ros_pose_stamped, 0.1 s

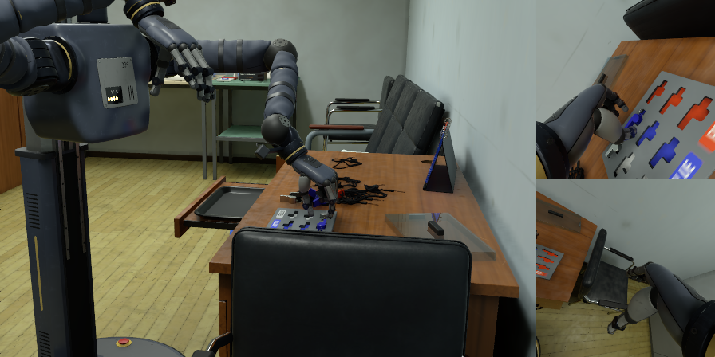R 472 -236 1116, 0 0 -100, 100 0 0, 96, tips 15 -12 123, 21 106 124, 4 106 125, -13 107 122, -28 104 102. L 597 133 809, 9 11 -99, -99 8 -9, 21, tips 15 -20 125, 15 -69 125, 6 -43 74, -10 -40 65, -22 -39 59. Base. Camera 1122 -1148 1234, -45 86 -24, 89 46 1
right_pose: {position: {x: 0.4715, y: -0.2362, z: 1.1164}, orientation: {x: -0.707, y: -0.707, z: 0.001, w: 0.000}}
right_gripper: {position: 0.0960}
right_thumb: {thumb_x: 0.0150, thumb_y: -0.0120, thumb_z: 0.1231}
right_index: {index_x: 0.0211, index_y: 0.1057, index_z: 0.1242}
right_middle: {middle_x: 0.0040, middle_y: 0.1062, middle_z: 0.1253}
right_ring: {ring_x: -0.0125, ring_y: 0.1067, ring_z: 0.1216}
right_little: {little_x: -0.0282, little_y: 0.1044, little_z: 0.1022}
left_pose: {position: {x: 0.5965, y: 0.1334, z: 0.8091}, orientation: {x: -0.677, y: 0.732, z: 0.007, w: 0.071}}
left_gripper: {position: 0.0209}
left_thumb: {thumb_x: 0.0147, thumb_y: -0.0201, thumb_z: 0.1246}
left_index: {index_x: 0.0148, index_y: -0.0686, index_z: 0.1254}
left_middle: {middle_x: 0.0064, middle_y: -0.0434, middle_z: 0.0737}
left_ring: {ring_x: -0.0101, ring_y: -0.0403, ring_z: 0.0655}
left_little: {little_x: -0.0216, little_y: -0.0387, little_z: 0.0592}
base: {forward: 0.0000, left: 0.0000, turn_left: 0.000}

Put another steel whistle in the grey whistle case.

right_pose: {position: {x: 0.4710, y: -0.2363, z: 1.1163}, orientation: {x: -0.707, y: -0.707, z: 0.000, w: 0.000}}
left_pose: {position: {x: 0.5824, y: 0.1487, z: 0.8323}, orientation: {x: -0.704, y: 0.707, z: 0.005, w: 0.066}}
left_gripper: {position: 0.0163}
left_thumb: {thumb_x: 0.0146, thumb_y: -0.0249, thumb_z: 0.1245}
left_index: {index_x: 0.0147, index_y: -0.0681, index_z: 0.1254}
left_middle: {middle_x: 0.0063, middle_y: -0.0436, middle_z: 0.0739}
left_ring: {ring_x: -0.0101, ring_y: -0.0404, ring_z: 0.0657}
left_little: {little_x: -0.0213, little_y: -0.0388, little_z: 0.0598}
base: {forward: 0.0002, left: 0.0000, turn_left: 0.000}
